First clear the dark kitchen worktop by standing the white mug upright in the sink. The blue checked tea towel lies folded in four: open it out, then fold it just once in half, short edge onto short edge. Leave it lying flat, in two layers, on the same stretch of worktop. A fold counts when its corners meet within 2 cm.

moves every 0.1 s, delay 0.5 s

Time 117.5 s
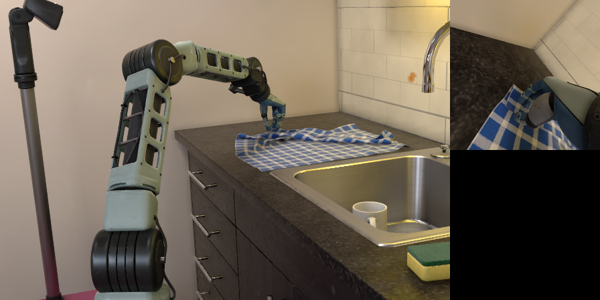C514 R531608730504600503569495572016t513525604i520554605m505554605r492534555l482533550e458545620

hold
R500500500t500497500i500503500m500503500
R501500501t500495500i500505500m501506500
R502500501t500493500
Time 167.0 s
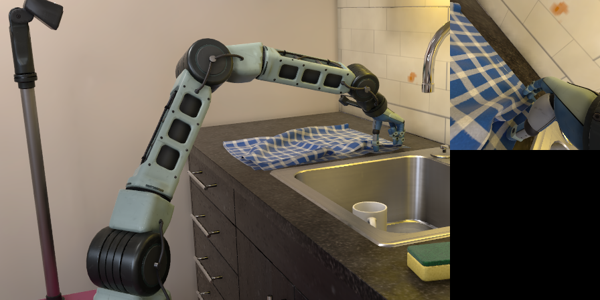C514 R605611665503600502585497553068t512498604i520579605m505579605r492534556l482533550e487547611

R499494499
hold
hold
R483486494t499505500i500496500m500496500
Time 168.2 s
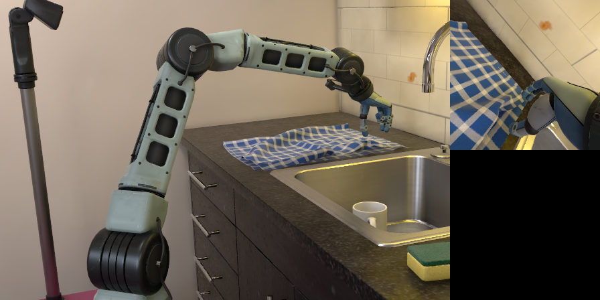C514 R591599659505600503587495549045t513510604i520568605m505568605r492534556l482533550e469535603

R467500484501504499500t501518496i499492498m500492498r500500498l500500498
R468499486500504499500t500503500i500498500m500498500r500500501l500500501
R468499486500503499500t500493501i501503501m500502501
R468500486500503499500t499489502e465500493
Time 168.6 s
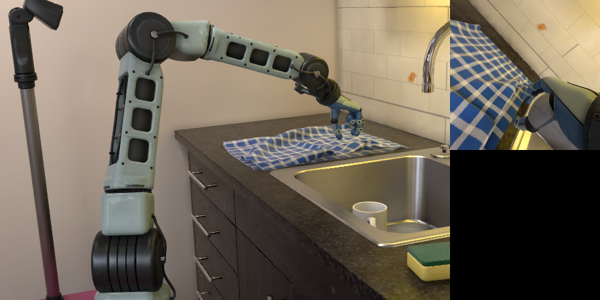C514 R571598649508600503590491542031t513518604i520561605m505562605r492534555l482533549e451527590

R468500486500503499500e459505503
R467500486500503498500e455508505
R464503485500503498500e455509500
R463508486500503499500
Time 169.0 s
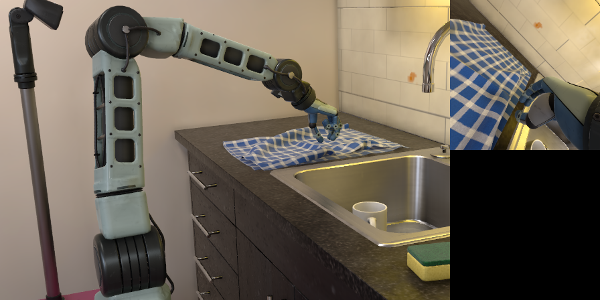C514 R556599642510599504592489536018t513527603i519557605m505557604r492534555l482533549e438524582

R465513488
R474512491
R487505495
R497500499
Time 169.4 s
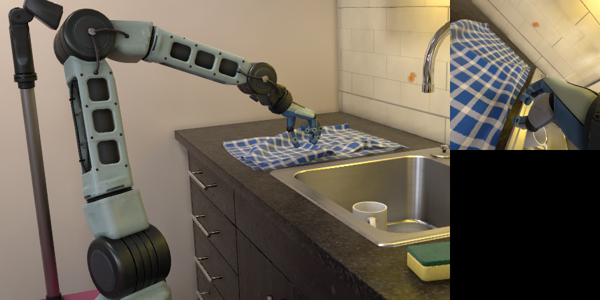C514 R544599637512599504594487533030t512518604i520561606m505561605r492534556l482533550e424526582

hold
hold
hold
hold
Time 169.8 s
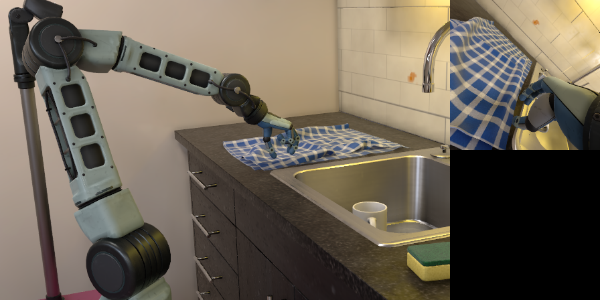C514 R530604631514599504594486530030t512518604i520561606m505561605r492534556l482533550e408530580

hold
R499500500
hold
R500499500
hold
R499500500
R498507499
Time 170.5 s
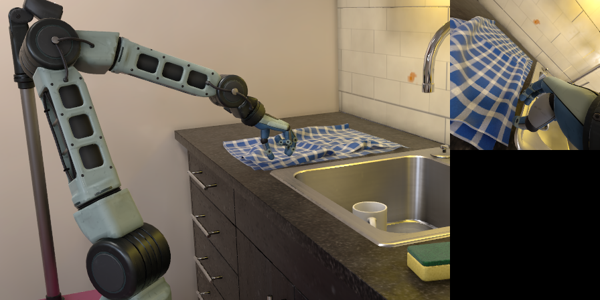C514 R530604631513599504594486530030t512518604i520561606m505561605r492534556l482533550e408530580

R498515498
R499514498
R499510499
hold
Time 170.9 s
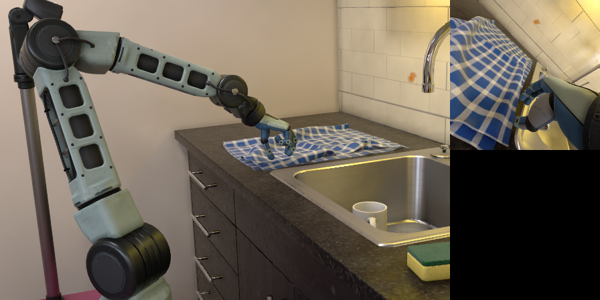C514 R530604632513599504594486530030t512518604i520561606m505561605r492534556l482533550e408530580

hold
hold
R495502498
R490502497
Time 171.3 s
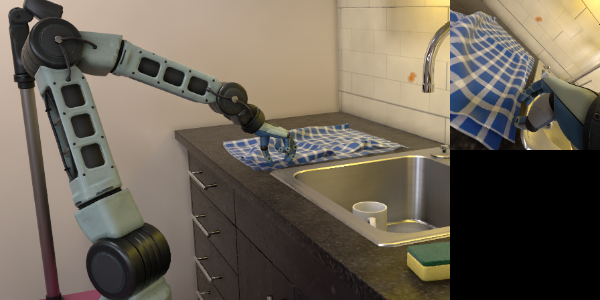C514 R530610631513599504594486530030t512518604i520561606m505561605r492534556l482533550e410529581

R487502496t500497501
R488502496t500494501
R492501497t500493502e498497489
Rt500491502e507493484
Rt500490502e511492484
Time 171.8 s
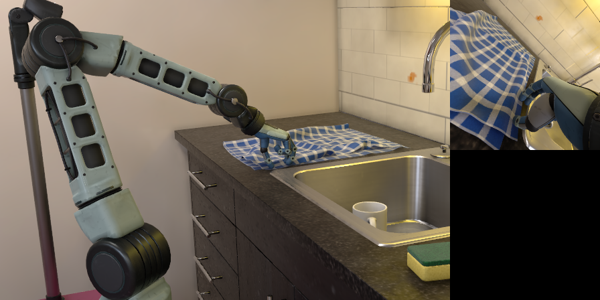C514 R528610631513599504594486530027t512522604i520561606m505561605r492534556l482533550e408530580

R499502500t500489501e511493486
Ri500499500m500499500e511493486
R498494502t500483500i500505499m500505500
R498481506t500482500
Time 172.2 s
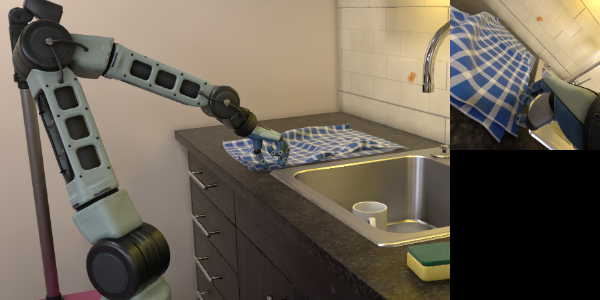C514 R525610629513599504594486530025t513523604i520561606m505561605r492534556l482533550e407529576

R497475519t500492500i500504500
R497479537t500503500e502502513
R497483549t500507500
R496486552
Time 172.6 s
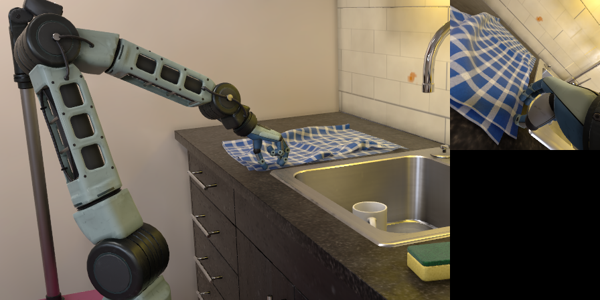C514 R525610630513599504594486530029t513519604i520561606m505561605r492534556l482533550e410527570

R496488551
R495489552
R495492543501503500500t500501500
R496496530501509501500
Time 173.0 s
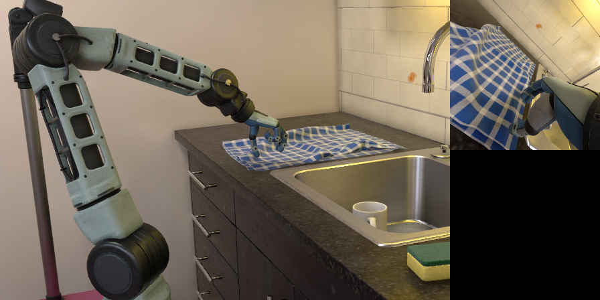C514 R523601641513599504594486530045t513508605i520566605m505566605r492534556l482533550e411528576

R497499517501513502500e494515529
R498500510501516503500e499511522
R498500506501518503500e503508518
R498500506501519502500e503509519
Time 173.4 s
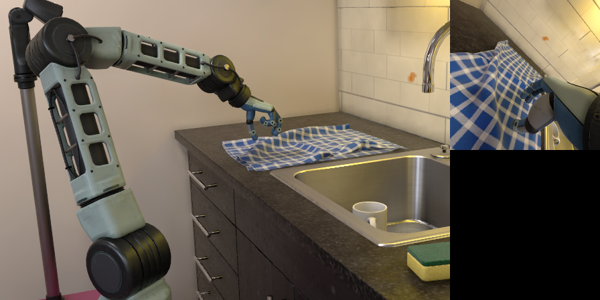C514 R521596664513599503595486529041t513512604i520565605m505566605r492534556l482533550e412532590

R498500506500519502500e505509519
R498500506500518503500e505511522
R498500506501518503500e502515525
R498501506501518503500
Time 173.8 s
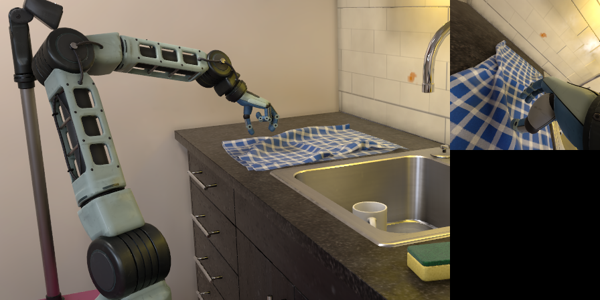C514 R520597671510599502599490508040t513513604i520565605m505566605r492534556l482533550e411537601

R498501506500518503500
R498501506500519503500
R498501506501518502500
R498501505501518502500
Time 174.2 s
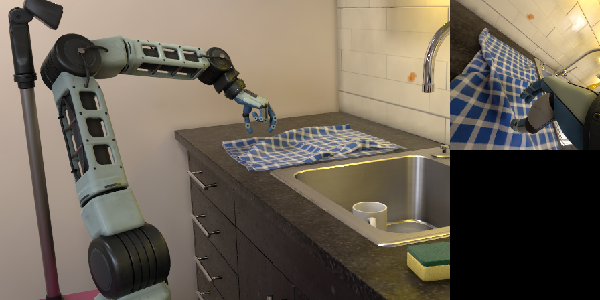C514 R520597674507600500598493483040t513513604i520565605m505566605r492534556l482533550e412541607

R498501504500514502500
hold
R500499499500501501500
hold
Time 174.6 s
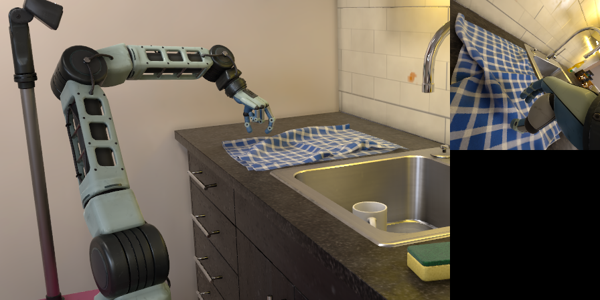C514 R519598677502600500588498453040t513513604i520565605m505566605r492534556l482533550e414550621

hold
R499498490502504501500
R498498475504511502500
R498497465505515504500
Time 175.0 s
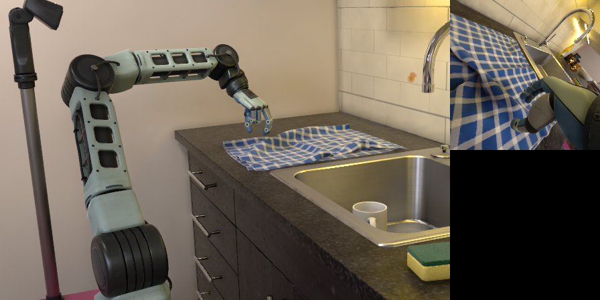C514 R518599679500600500580499439040t513513604i520565605m505566605r492534556l482533550e416554626

R498497464505516504500
R499497463506517504500
R497498464506517504500
R498499463505517504500
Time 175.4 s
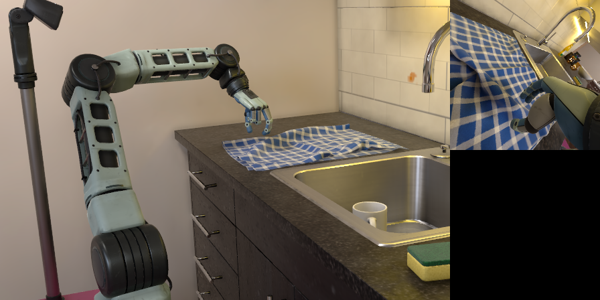C514 R518599676499600502576502435040t513513604i520565605m505566605r492534556l482533550e416552624

R499501465505516505500
R501504466504512504500
R502508466502507502500
R503512469
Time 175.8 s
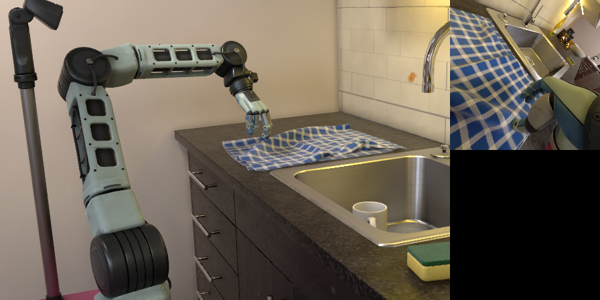C514 R518598661494599511557513419040t513513604i520565605m505566605r492534556l482533550e415547618

R505515470
R504511478
R501505490
hold
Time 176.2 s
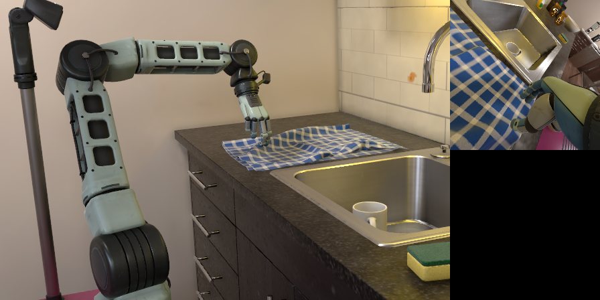C514 R518599646492598519538521410040t513513604i520565605m505566605r492534556l482533550e415543613

hold
hold
R500505499
R500511499
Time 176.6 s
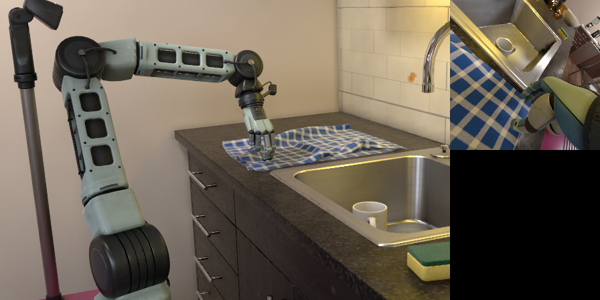C514 R520605636491598520538521410040t513513604i520565605m505566605r492534556l482533550e415542610

R499511499
R499507499
R499503499
hold
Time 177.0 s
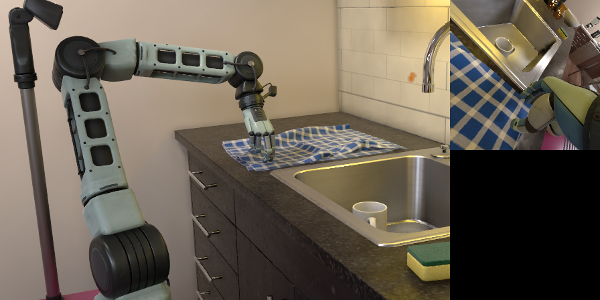C514 R520606635492598519538521410040t513513604i520565605m505566605r492534556l482533550e415542611

hold
R495501498i499501500
R491501497
R489500497i499502500
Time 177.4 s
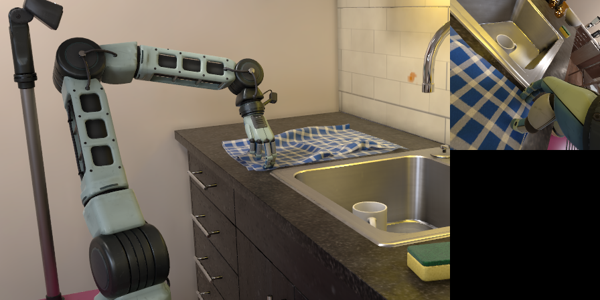C514 R520609635492598519538521410040t513513604i520565605m505566605r492534556l482533550e415543612

R489498497
R492488500
R496477507
R498477522
R499482538i501499500
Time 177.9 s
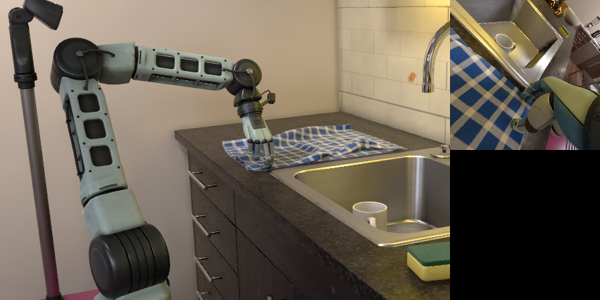C514 R517610634492598519538521410040t513513604i520564605m505566605r492534556l482533550e412543610

R499486546
R499489547
R498493541499497499500
R497496533498494498500
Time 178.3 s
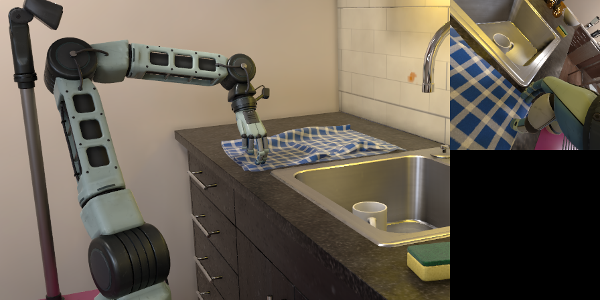C514 R515603636492598519538521410041t513513604i519566605m505566605r492534556l482533550e411543610

R497499524496490497500
R497500514495487496500
R496501511494485495500
R496501510493484495500
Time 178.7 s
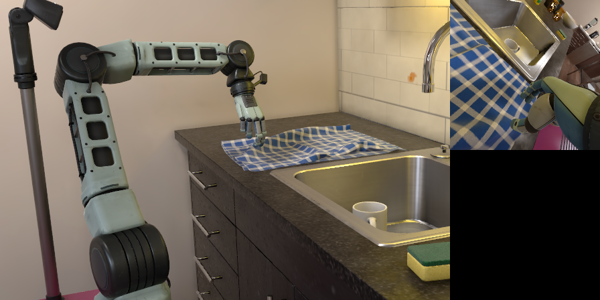C514 R515598656492598518538520410040t513513604i520566605m505566605r492534556l482533550e415548619

R497502509493485496500
R497502508494486496500
R497501505497491497500
hold
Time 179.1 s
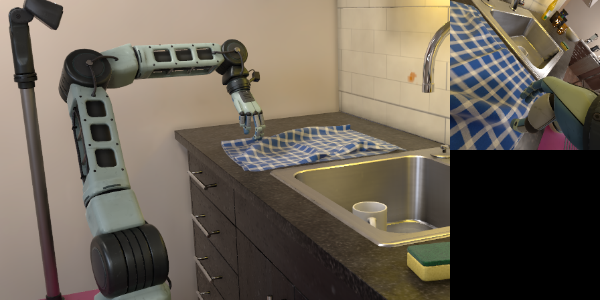C514 R513598666494599510554512416040t513513604i520565605m505566605r492534556l482533550e413551621

hold
R500499499500500500500
R499500498t500498500i500502500m500502500
R497507495
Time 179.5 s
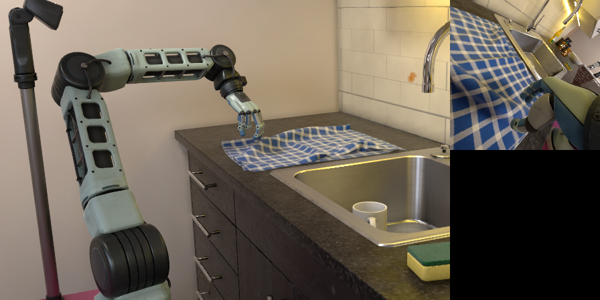C514 R512600670499600500571500430040t513513604i520565605m505566605r492534556l482533550e410552621

R496514491499500499500
R496516492
R498514495
R498513497500500499500
R499511498
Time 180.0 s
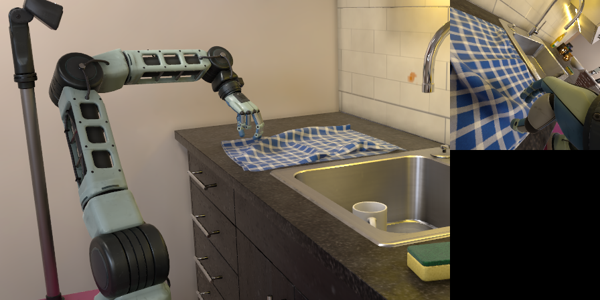C514 R512600669500600500572500430042t513512604i520566605m505567605r492534556l482533550e409552621

R499506499
hold
hold
hold
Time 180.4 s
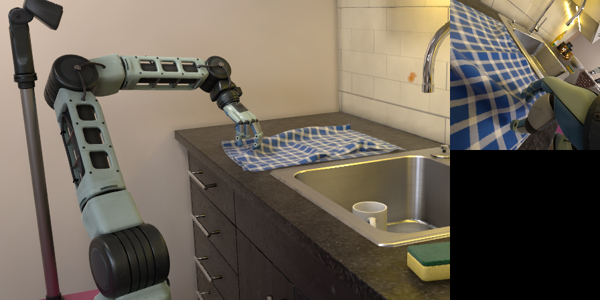C514 R511607667501600499572499430044t513511604i520567605m505568605r492534556l482533550e406553621

Rt500505500i500496500m500496500
Ri500495500m500495500
Rt500505500i500495500m500495500
Rt500504500i500495500m500495500
Rt500504500i500495500m500495500
Rt500504500i500495500m500495500
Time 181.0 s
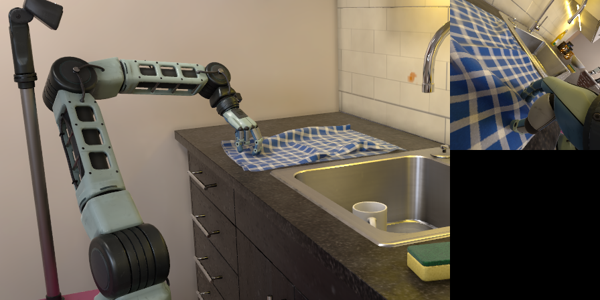C514 R511610667501600499572498430042t513512604i520567605m505567605r492534556l482533550e406554622

Rt500504500i500495500m500495500
Rt500504500i500495500m500495500
Rt500504500i500495500m500495500
Rt500505500i500495500m500495500
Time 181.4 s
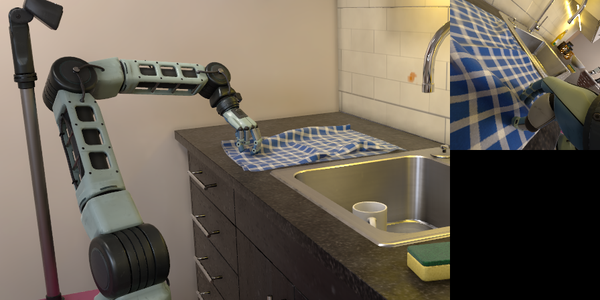C514 R511610667501600499572498430030t513518605i520560605m505560605r492534556l482533550e406554622

Rt500505500i500495500m500495500
Rt500505500i499495500m500495500
Rt500505500i499495500m500495500
Rt500505500i500495500m500495500
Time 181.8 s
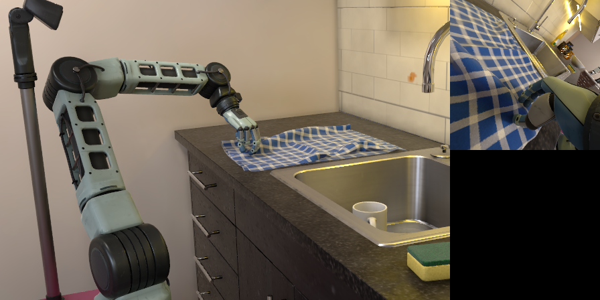C514 R511610667501600499572498430019t513522605i520554605m505554605r492534556l482533550e406554622

Rt500505500i500495500m500495500
Rt500505500i500494500m500495500
Rt499505500i500494499m500495500
Rt499505500i500495498m500495500
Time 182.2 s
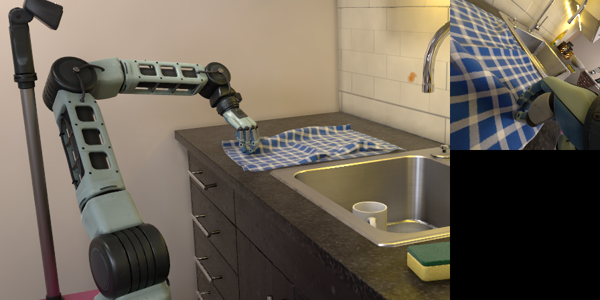C514 R511610667501600499572498430007t513528605i520548605m505547605r492534556l482533550e406554622

Rt500506500
Rt500507499m500498499
Rt501509497i498497499m499496497r500500499l500500499
Rt501514495i497494498m499492496r500500497l500500498
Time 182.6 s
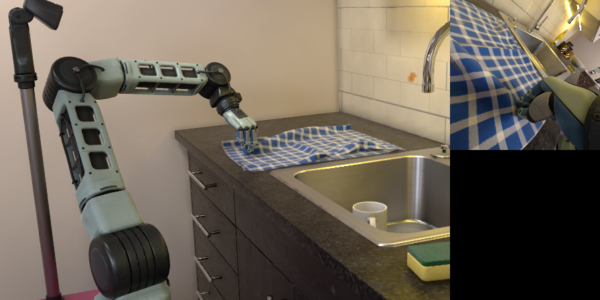C514 R511610667501600499572498430000t513533605i520541605m505542606r492534556l482533550e406554622

Rt501516494i497492497m499491496
Rl501500498
Rr500500498l501500498
Rr500500498
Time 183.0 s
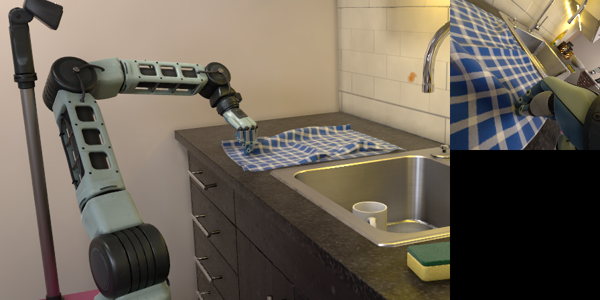C514 R511610667501600499572498430000t513535606i521541605m505541606r492534556l482533550e406554622

Rr500500498l500500498
Rr500500498l500500498
R499498500r500500498
R496489506r500500498l500500498
R492481514r500501498
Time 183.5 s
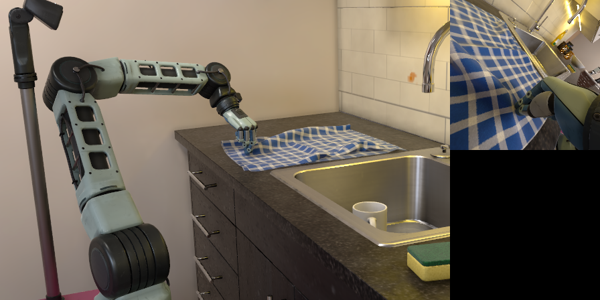C514 R511610667501600499572498430000t513536605i521539604m506539606r492534552l483533547e406554622

R486487525l500501499
R480496535m498493496l500501499
R480504534r499501499e498518517
R484509528t499501499i499501500m499502499l500501500
R490511516i499503501m499503499r500500502l500500502
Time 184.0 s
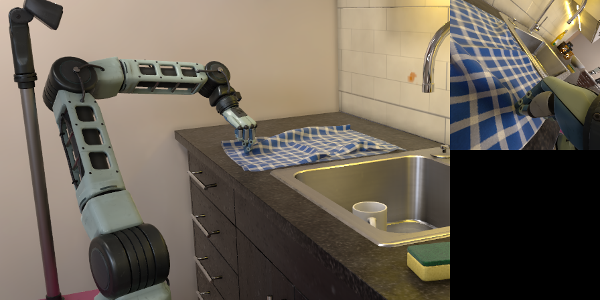C514 R510607669501600499572498430000t513536605i521539604m506539606r492534549l482533544e406554622

R497510504r500499505l500499504
Rt500503499r500499505l500499505
R500501499t500504499i499500500m500499500r500500504
Rt501510497i498494497m499492498r500500501l501500501
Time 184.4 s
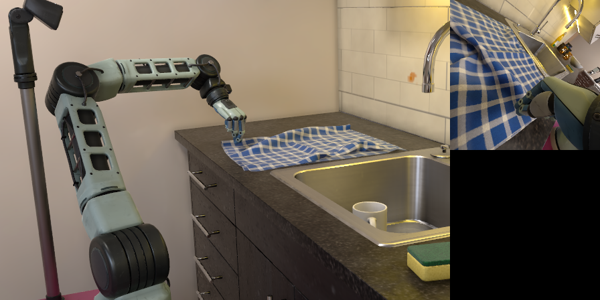C514 R502606683502600499572498430000t513535605i521539604m506539606r492535548l482534543e405561628

Rt501514496i498492497m499490497r500500498l501500498
Rt501516495i498492497m499491496
Rr500500498
R499498498t501516494r500500498l500500498
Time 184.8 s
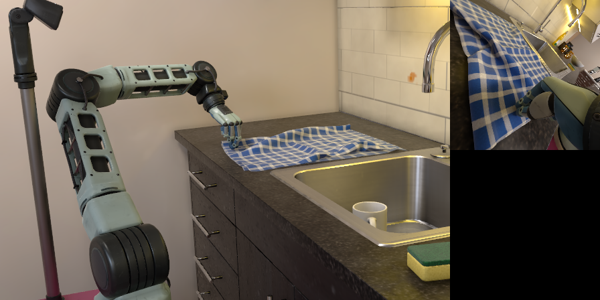C514 R501610685501600499572498430000t513535605i520541605m505542605r492534553l482533548e405562629

Rr500500498
Rr500500498l500500498
R500499499r500501498l500501498
hold
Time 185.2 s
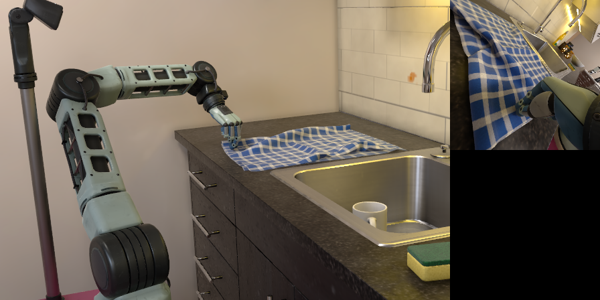C514 R501610685501600499572498430000t513535606i520539605m506539606r492534551l482533547e405562629

Rr500501499
Rt499501499i500502501m499503500r500500501l500500501
Rr500500504l501499503
Rr500499505l501499504
Rt500503499r500499505l500499504
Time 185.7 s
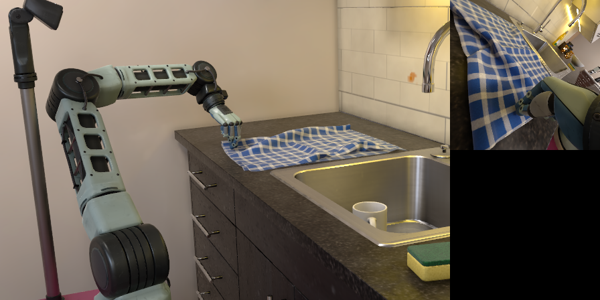C514 R501610685501600499572498430000t513536605i520539605m506539606r492535548l482534544e405562629

Rt500504499i499500500m500499499
Rl500500502
hold
hold
hold
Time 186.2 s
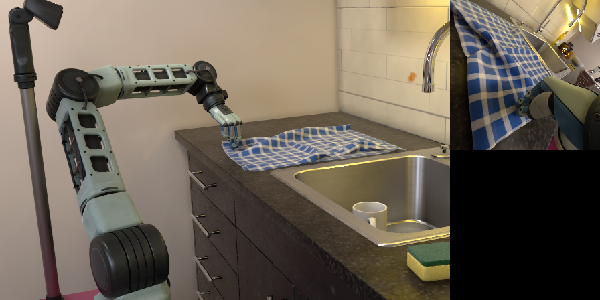C514 R501610685501600499572498430000t513535605i520541605m505542606r492534552l482533547e405562629

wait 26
R497499503
R495499507
R495499509
R495499509
hold
R499498501t501509497i499493497m499493498r500500499l500500499
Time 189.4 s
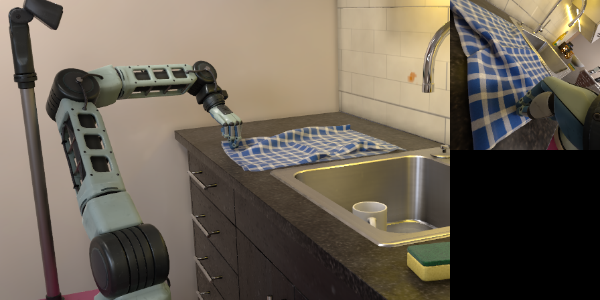C514 R501610685501600499572498430000t513536605i520542606m505542605r492534555l482533549e405562629

R500498499t501514495i498491496m499491497r500500498l500500498
Rt501515495i498491497m499491497r500500497
Rt500501500i500503501m500502500l500500498
Rt500501499i500504501m500504500r500501500l501500500
